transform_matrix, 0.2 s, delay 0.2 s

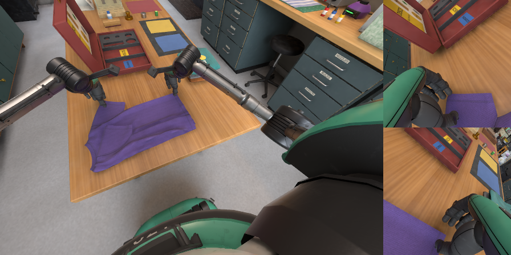R 588 -188 39, -1 -1 -100, 100 2 -1, 32, tips 15 23 125, 21 71 125, 4 71 125, -12 71 122, -28 73 109. L 630 84 38, -1 0 -100, -100 -3 1, 30, tips 15 -25 124, 21 -70 125, 4 -70 125, -12 -71 122, -28 -73 109. Base. Head -25 50. Camera 130 -33 484, 47 -28 -84, -42 -90 6
right matrix: -0.019 1.000 -0.006 0.588 1.000 0.019 -0.007 -0.188 -0.007 -0.006 -1.000 0.039; gripper: 0.032; thumb: 0.015 0.023 0.125; index: 0.021 0.071 0.125; middle: 0.004 0.071 0.125; ring: -0.012 0.071 0.122; little: -0.028 0.073 0.109
left matrix: 0.034 -0.999 -0.007 0.630 -0.999 -0.034 0.004 0.084 -0.004 0.007 -1.000 0.038; gripper: 0.030; thumb: 0.015 -0.025 0.124; index: 0.021 -0.070 0.125; middle: 0.004 -0.070 0.125; ring: -0.012 -0.071 0.122; little: -0.028 -0.073 0.109
base: 0.000 0.000 0.000
head: -0.443 0.864

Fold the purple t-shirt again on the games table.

right matrix: -0.018 1.000 -0.004 0.589 1.000 0.018 -0.007 -0.188 -0.007 -0.005 -1.000 0.035; index: 0.021 0.070 0.125; middle: 0.004 0.071 0.126; ring: -0.012 0.070 0.122
left matrix: 0.035 -0.999 -0.003 0.633 -0.999 -0.035 0.003 0.084 -0.003 0.003 -1.000 0.034; gripper: 0.031; thumb: 0.015 -0.024 0.124; ring: -0.012 -0.070 0.122; little: -0.027 -0.073 0.109
